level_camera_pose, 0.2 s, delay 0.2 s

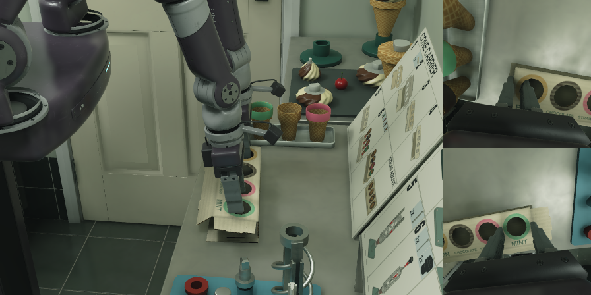R 8 704 1009, 13 99 -2, -7 -1 -100, 56. L 30 737 1234, 11 99 2, -7 3 -100, 18. Base. Camera 777, -1 51 86, 100 3 0
R502676502513599498493499400056 L507684559511599502493503400018 B500500500

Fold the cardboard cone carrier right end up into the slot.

R502681494511599496492497400056 L507684558511599502493503400012
